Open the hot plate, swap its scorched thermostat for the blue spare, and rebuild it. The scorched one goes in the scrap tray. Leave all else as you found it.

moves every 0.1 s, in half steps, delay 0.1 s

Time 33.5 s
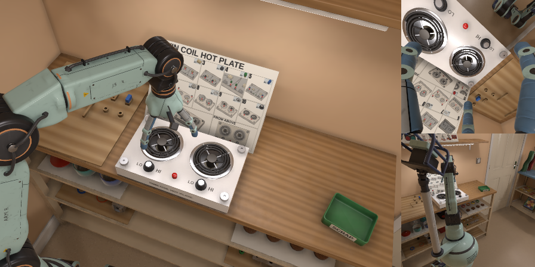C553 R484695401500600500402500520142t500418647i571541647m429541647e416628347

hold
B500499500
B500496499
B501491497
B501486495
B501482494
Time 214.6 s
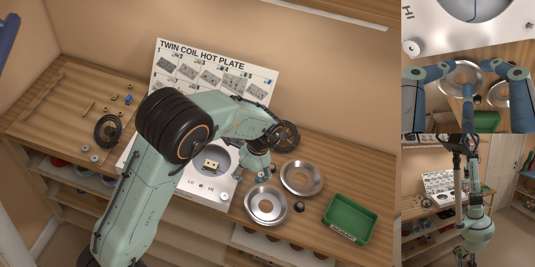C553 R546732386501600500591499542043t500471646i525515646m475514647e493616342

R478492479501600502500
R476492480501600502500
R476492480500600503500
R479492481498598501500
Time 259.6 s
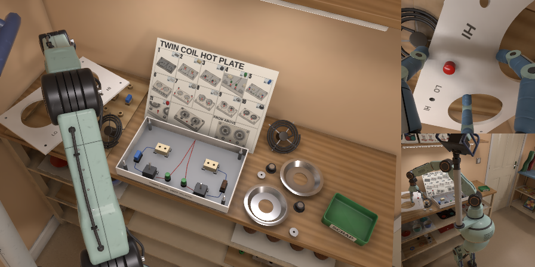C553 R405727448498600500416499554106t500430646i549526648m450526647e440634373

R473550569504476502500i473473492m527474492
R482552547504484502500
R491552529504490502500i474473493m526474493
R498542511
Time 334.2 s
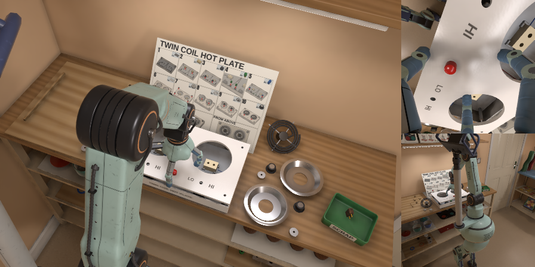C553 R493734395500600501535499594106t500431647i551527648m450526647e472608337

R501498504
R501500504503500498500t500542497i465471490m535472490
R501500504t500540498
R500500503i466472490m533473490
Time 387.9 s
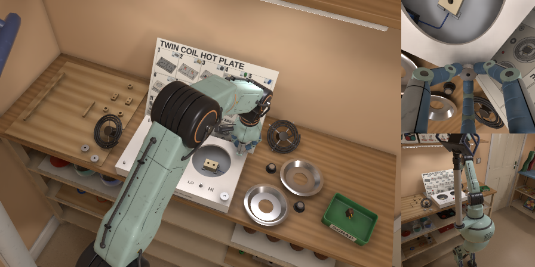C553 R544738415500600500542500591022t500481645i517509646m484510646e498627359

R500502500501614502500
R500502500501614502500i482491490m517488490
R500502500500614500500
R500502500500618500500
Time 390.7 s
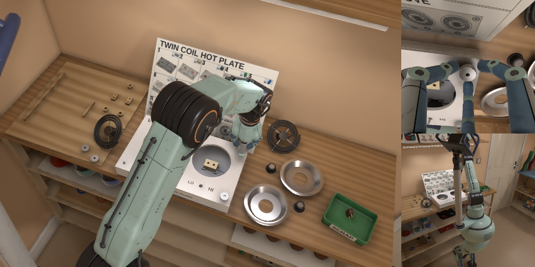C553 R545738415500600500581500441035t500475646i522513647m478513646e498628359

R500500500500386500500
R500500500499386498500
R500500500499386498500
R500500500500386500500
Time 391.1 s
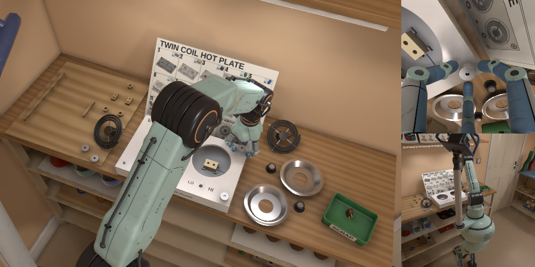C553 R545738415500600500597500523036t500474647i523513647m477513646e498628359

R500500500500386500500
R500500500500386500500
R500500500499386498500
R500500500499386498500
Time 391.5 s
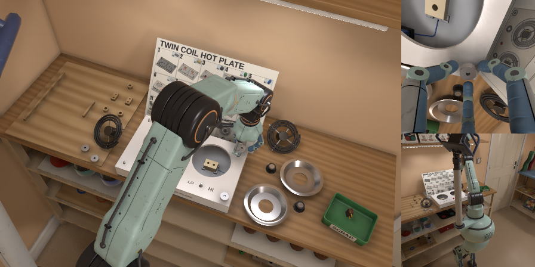C553 R545737415500600500545500589036t500474647i523513647m477513646e498627359

R498500501500386500500
R500500500500386500500
R500500500499386498500
R500500500499384498500
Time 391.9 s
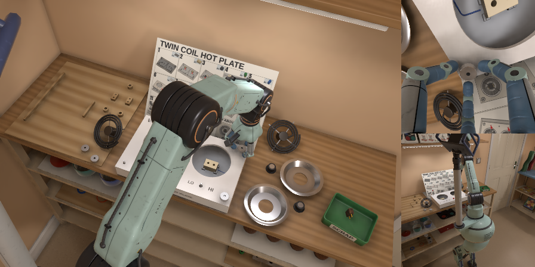C553 R544737415500600500462500592036t500474647i523513647m477513646e498627359

R500500500500384500500
R500500500500386500500
R500500500499386498500
R500500500499386498500
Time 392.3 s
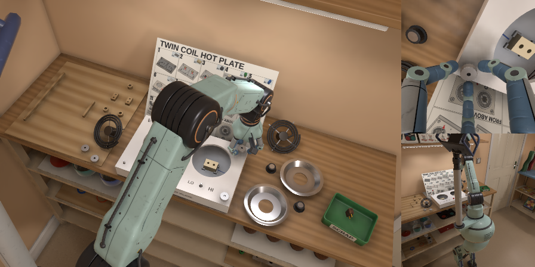C553 R544737415500600500405500530036t500474647i523513647m477513646e498628359

R500500500500386500500
R500500500500394500500
R500500500502434499500
hold
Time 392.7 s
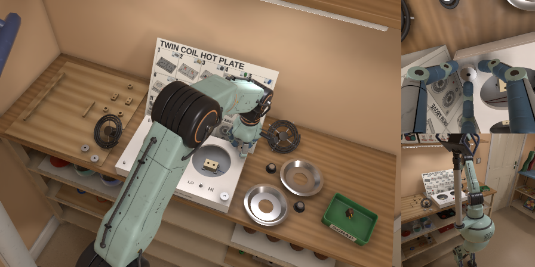C553 R544737415500600500414500449036t500474647i523513647m477513646e498628359

R500500500500496500500
hold
hold
R500502500500506500500t500506500i494497500m505497500
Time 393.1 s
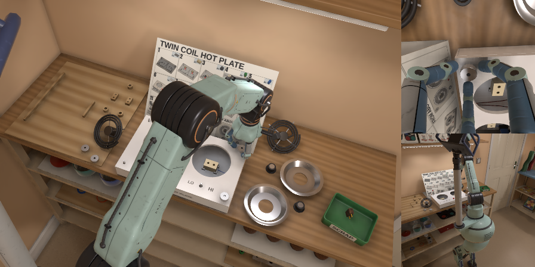C553 R544738415500600500420500440036t500474647i523513647m477513646e498628359

R499502498500510500500t500512500i489494500m510494500
R499500498500514500500t500512500m510494500
R500500500500524500500t500503499i496497498m504498499
R500502500500558500500t500507495i489494493m510494494
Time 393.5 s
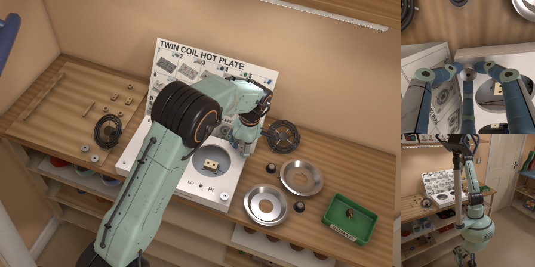C553 R544738415500600500416500445024t500481648i517510648m482510648e498627359

R499502498500594500500t500513492i482490488m517489489
R500500500500612500500t500516492i479489488m519488488
R500498500501616502500
R500498500501616502500t500515493m518489489
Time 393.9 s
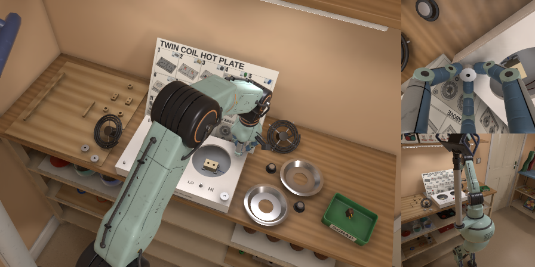C553 R544738415500600500400500504022t500481646i516509646m484510646e498628359

R500498500500616500500
R500498500500616500500
R500498500501616502500
R500498500501616502500
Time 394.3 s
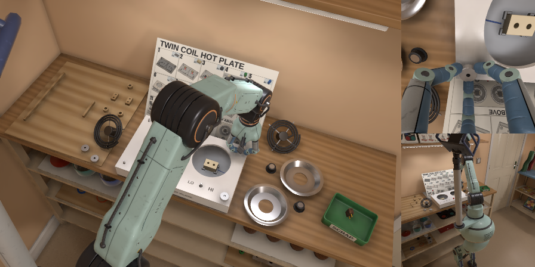C553 R544738415501600500439500580022t500482646i516509646m484510646e498627359

R500498500500616500500
R500498500500614500500
R500498500501616502500
R500498500501616502500i480490489m517488489
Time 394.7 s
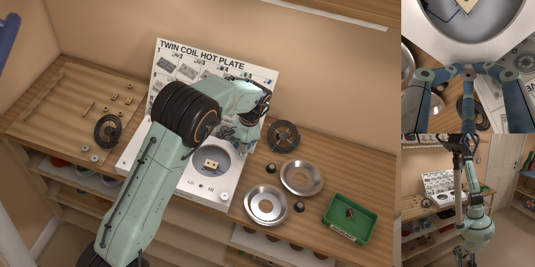C553 R544738415501600500522500598022t500482646i516509646m484510646e498628359

R500498500500614500500
R500498500500616500500
R502498499501616502500
R502498499501616502500
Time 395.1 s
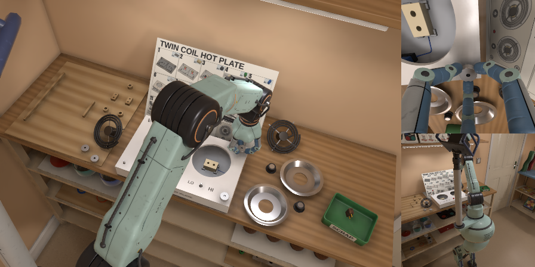C553 R544738415500600499589500545022t500482646i516509646m484510646e498628359

R500498500500614500500
R500498500500616500500
R500498500500616500500
R500498500500614500500
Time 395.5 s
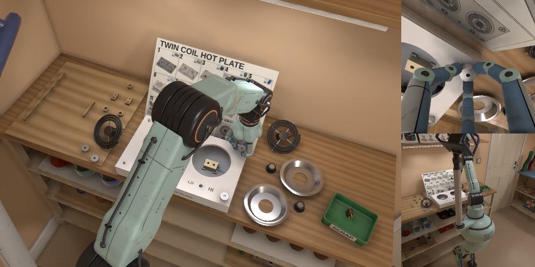C553 R544738415500600500592500460022t500482646i516509646m484509646e498628359

R500498500500614500500
R500498500500616500500
R500498500500616500500
R499498498500616500500
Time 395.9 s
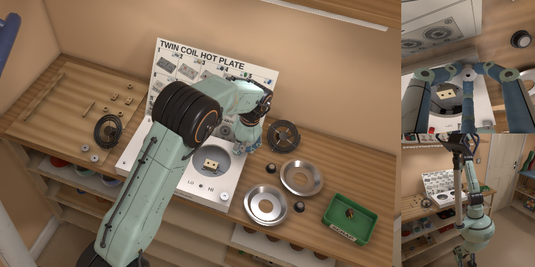C553 R544738415500600500528500404022t500482646i516509646m484509646e498628359

R499498498500608500500
R500498500500566500500
R500498500500524500500
hold
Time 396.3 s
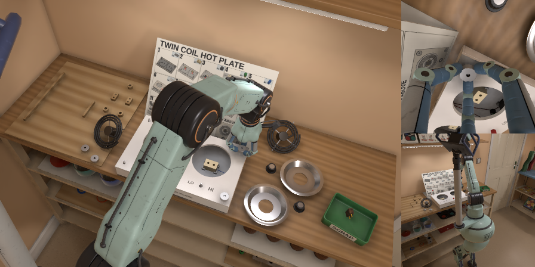C553 R544738415500600500458500409022t500482646i516509646m484509646e498628359

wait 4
R500496500
hold
hold
R499496498500496500500t500508496i490495495m509494495
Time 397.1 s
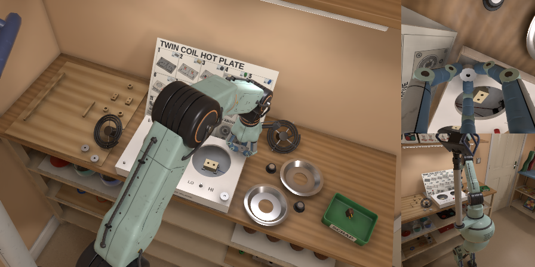C553 R544738415500600500456500410022t500482646i516509646m484509646e498628359

R499496498500490500500t500499500i500499500m501500500
R500498500500480500500t500498500i502501500m498501500
R500498500500466500500t500496500i504502500m497502500
R500498500500434500500t500494500i506503500m495503500
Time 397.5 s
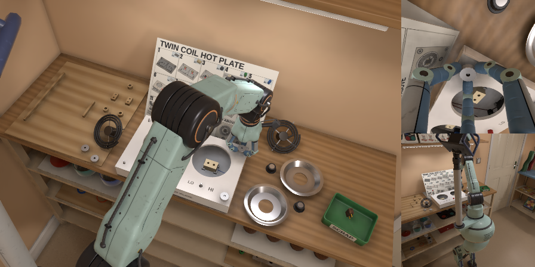C553 R544738415500600500467500406026t500479646i518510647m481510647e498628359

R500500500499404498500t500494500m495503500
R500500500499390498500t500497500m497502500
R499500498500386500500i501501500
R502500499500386500500
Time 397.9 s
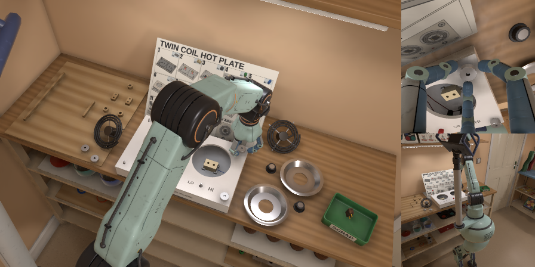C553 R544738415500600500538500408037t500473646i523513647m477513646e498628359

R502500499500386500500
R500500500500386500500
R500500500500388500500
R500500500500386500500
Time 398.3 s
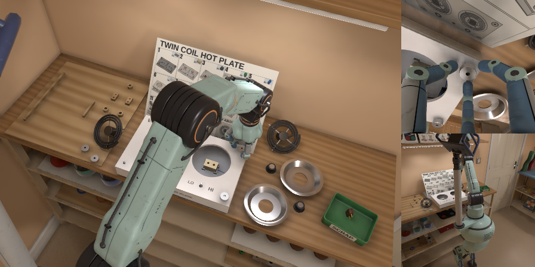C553 R544738415500600500595500469037t500474646i523513647m477513646e498627359

R500500500500386500500
R500500500499384498500
R500500500499384498500
R500500500500386500500
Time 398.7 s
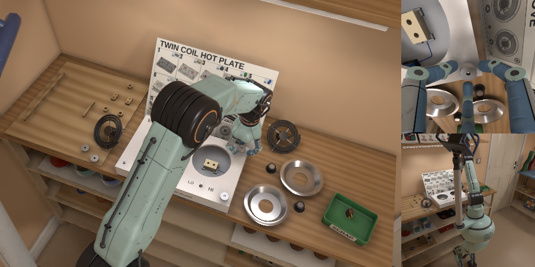C553 R544738415500600500585500553037t500474646i523513647m477513646e498627359

R500500500500386500500
R500500500500386500500
R500500500499386498500
R500500500499386498500
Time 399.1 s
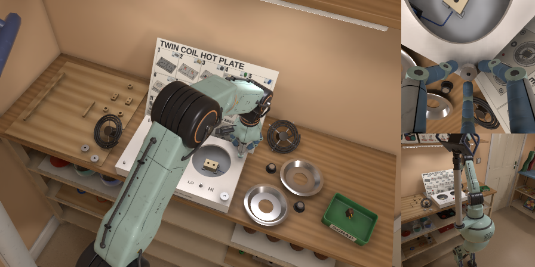C553 R544738415500600500515500599037t500474646i523513647m477513646e498627358

R500500500499386498500
R500500500500386500500
R500500500500386500500
R500500500499386498500
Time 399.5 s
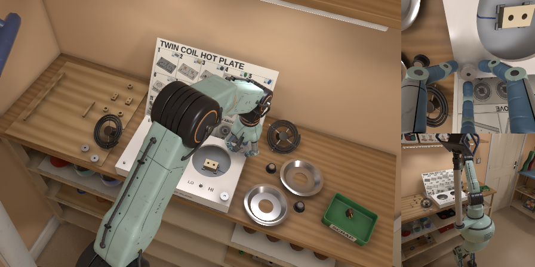C553 R544738415500600500434500575037t500474646i523513647m477513646e498627358

R500500500499386498500
R498500501499384498500
R500500500500386500500
R500500500500386500500
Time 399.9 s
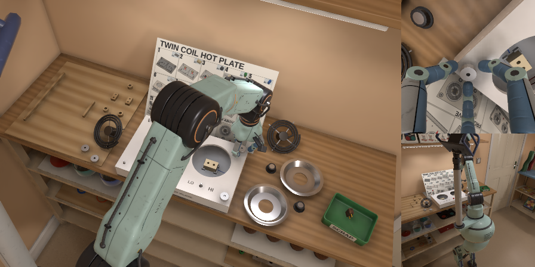C553 R544738415500600500400500498037t500474646i523513647m477513646e498627359

R500500500500394500500
R500500500500434500500
hold
hold
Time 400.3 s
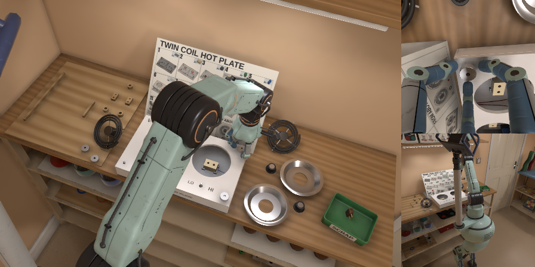C553 R544738415500600500420500441037t500474646i523513647m477513646e498628359

hold
hold
hold
R500502500
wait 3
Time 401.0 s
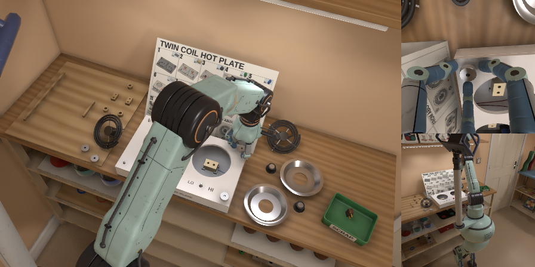C553 R544738415500600500419500441037t500474646i523513647m477513646e498628359

R500500500499502498500t500511500i489494500m510495500
R500500500499504498500
R498500501500510500500t500511500i490494499m510494500
R500500500500522500500t500503498i495497497m505497497
R500502500500558500500t500509494i487493491m512493492
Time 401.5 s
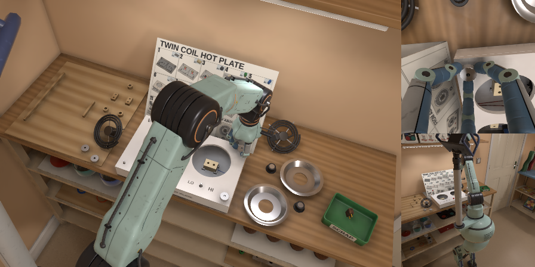C553 R544738415500600500417500444024t500481648i517510648m483510648e498628359

R500502500500596500500t500513492i482490488m516489489
R500500500500614500500t500511494i485492491m513491492
R500498500500616500500t500512494i483492490m515490491
R500498500503616500500t500513494i482491490m517489490
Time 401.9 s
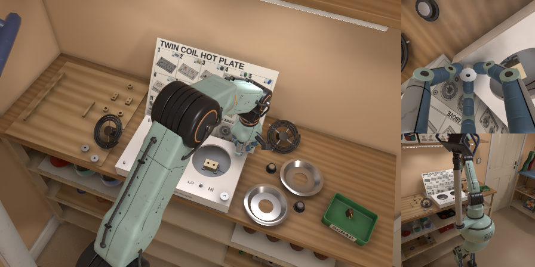C553 R544738415500600499400500503022t500481646i516509646m484510646e498628359

R500498500503616500500t500514493i481490489m518488489
R500498500500614500500
R500498500500616500500
R500498500501616502500
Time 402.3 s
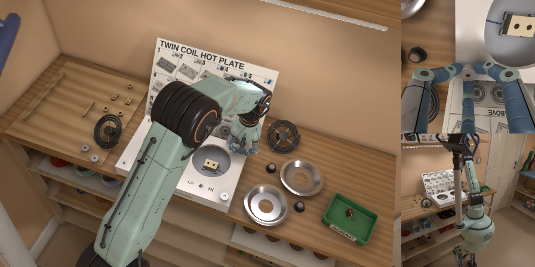C553 R544738415501600500438500579022t500481646i516509646m484510646e498628359

R500498500501616502500
R500498500500616500500
R500498500500616500500
R502498499501614502500
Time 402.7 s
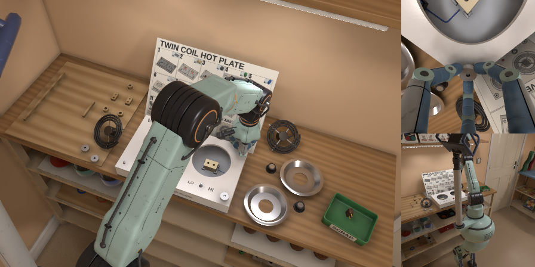C553 R544738415500600500522500598022t500481646i516509646m484510646e498628359

R502498499501614502500
R500498500500616500500
R500498500502616499500
R500498500502616499500
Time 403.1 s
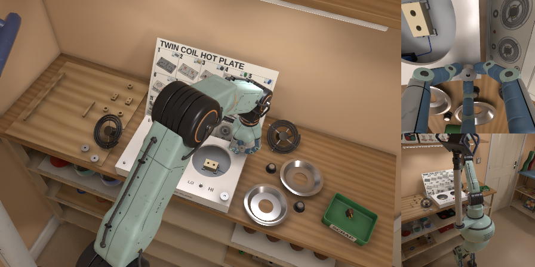C553 R544738415500600499589500546022t500481646i516509646m484510646e498628359

R500498500500616500500
R500498500501616502500
R499498498503616500500
R499498498500616500500
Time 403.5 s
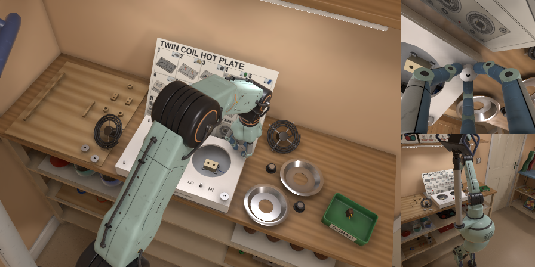C553 R544738415500600500592500461022t500481646i516509646m484510646e498628359

R500498500500614500500i480491489m517487489
R500498500500614500500
R499498498500616500500
R500498500500616500500
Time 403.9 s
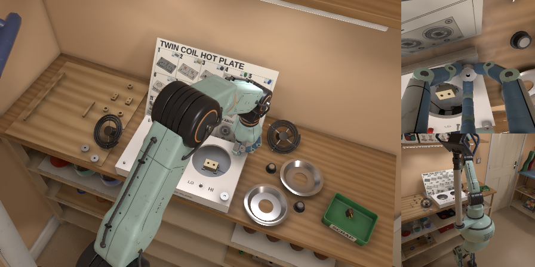C553 R544738415500600500530500405022t500481646i516509646m483509646e498628359

R500498500500606500500
R500498500502566499500
R500498500502524499500
R500498500500504500500t500512494i485491491m515490491
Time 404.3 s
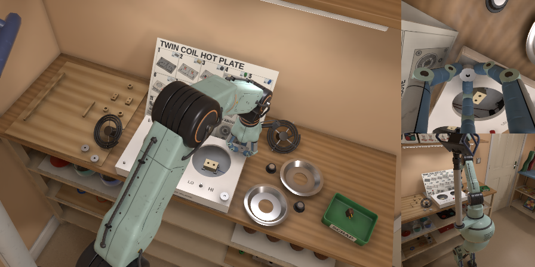C553 R544738415500600500459500409022t500481646i515510646m483509646e498628359

Rt500510496i488493494m512492494
Rt500507497i491495495m509494495
R500498500500496500500t500503499i497498499m503498499
R498498501500490500500t500499500i501501500m499500500
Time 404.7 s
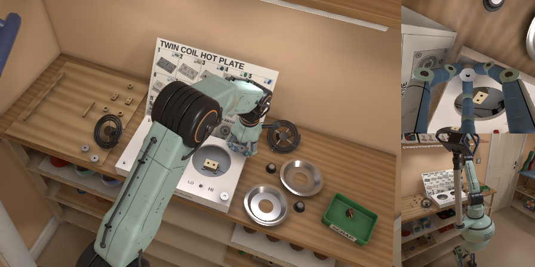C553 R544738415500600500457500410022t500481646i516510646m483509646e498628359

R498498501500480500500t500497500i502501500m498501500
R500500500500466500500t500495500i504502500m496502500
R500500500500434500500t500494500i506503500m495503500
R500500500500404500500t500496500i505502500m497503500
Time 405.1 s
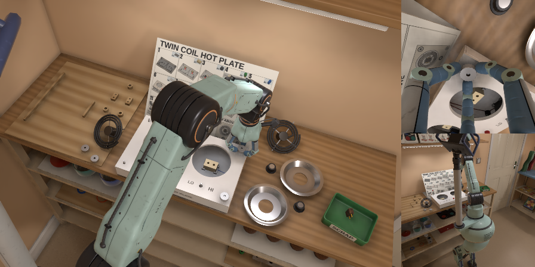C553 R544738415500600500472500404028t500478646i518511647m480510646e498628359

R500500500499390498500
R500500500499386498500i501500500
R499500498500386500500
R500500500498386501500
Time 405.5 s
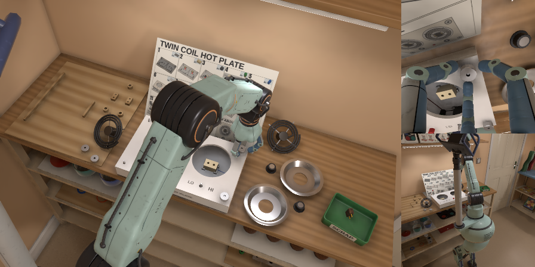C553 R544738415501600500548500412037t500474646i523513647m478513646e498628359

R500500500500386500500
R500500500500386500500
R502500499499386498500
R500500500499386498500
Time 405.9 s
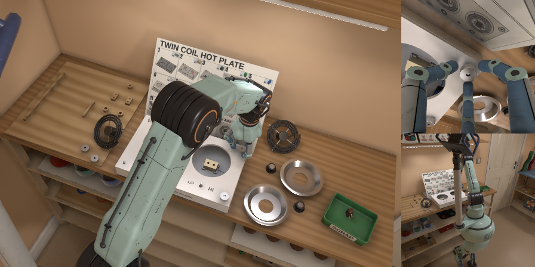C553 R544738415500600500598500480037t500474646i523513647m478513646e498628359

R500500500500386500500
R500500500498386501500
R500500500497384500500
R500500500500386500500
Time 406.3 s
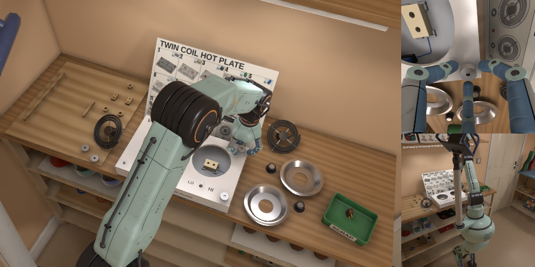C553 R544738415500600500578500562037t500474646i523513647m478513646e498628359

R500500500500386500500
R500500500499386498500
R500500500499384498500
R500500500500384500500
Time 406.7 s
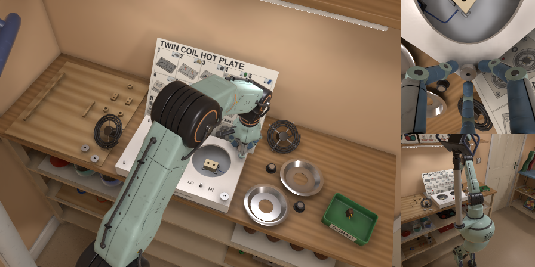C553 R544738415501600500504500600037t500474646i523513647m478513646e498628359

R500500500498386501500
R500500500499386498500
R500500500499386498500
R500500500500386500500
